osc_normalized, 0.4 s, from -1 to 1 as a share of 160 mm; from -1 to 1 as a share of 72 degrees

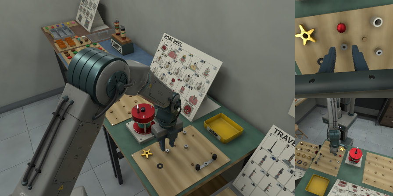R 498 288 39, -1 -1 -100, 99 16 -1, 31. Camera 266 -257 731, 23 76 -61, 94 -33 -5

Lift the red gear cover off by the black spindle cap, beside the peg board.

[-0.065, 0.248, 0.355, 0.001, -0.002, -0.312, 0.44]
